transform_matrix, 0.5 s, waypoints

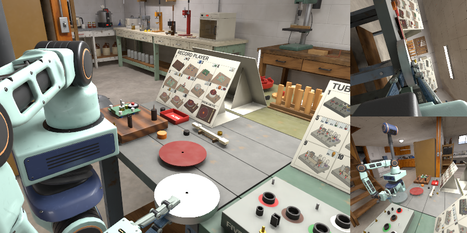R 166 -238 14, 98 20 2, -2 0 100, 16. Base. Camera -134 -642 487, 56 73 -40, 79 -61 0
matrix: -0.202 -0.022 0.979 0.166 0.979 -0.005 0.202 -0.238 0.000 1.000 0.023 0.014; gripper: 0.016
base: 0.000 0.000 0.000

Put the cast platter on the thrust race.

matrix: -0.200 -0.001 0.980 0.138 0.980 -0.007 0.200 -0.237 0.007 1.000 0.002 0.039; gripper: 0.000
